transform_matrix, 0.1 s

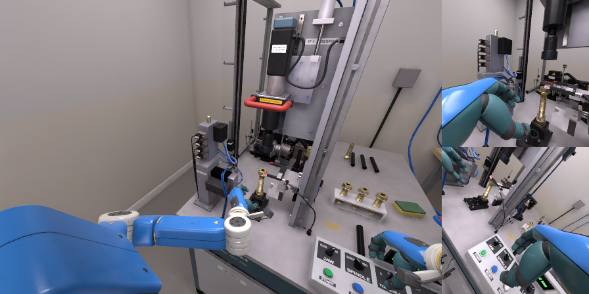R 500 -160 252, -1 0 -100, 97 26 0, 50, tips 15 15 124, 21 79 125, 4 79 125. L 580 203 201, 77 -17 -62, -42 -87 -27, 46, tips 15 -16 124, 24 -77 125, 6 -77 125. Base. Head 32 30. Camera 130 48 693, 73 46 -50, 53 -85 0
right matrix: -0.258 0.966 -0.005 0.500 0.966 0.258 0.005 -0.160 0.006 -0.004 -1.000 0.252; gripper: 0.050; thumb: 0.015 0.015 0.124; index: 0.021 0.079 0.125; middle: 0.004 0.079 0.125
left matrix: 0.486 -0.416 0.768 0.580 -0.467 -0.867 -0.175 0.203 0.739 -0.274 -0.616 0.201; gripper: 0.046; thumb: 0.015 -0.016 0.124; index: 0.024 -0.077 0.125; middle: 0.006 -0.077 0.125
base: 0.000 0.000 0.000
head: 0.560 0.523

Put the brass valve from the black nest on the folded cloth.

right matrix: -0.258 0.966 -0.005 0.500 0.966 0.258 0.005 -0.160 0.006 -0.004 -1.000 0.253
left matrix: 0.466 -0.275 0.841 0.592 -0.338 -0.934 -0.118 0.203 0.818 -0.230 -0.528 0.197; thumb: 0.015 -0.016 0.125; middle: 0.006 -0.076 0.125
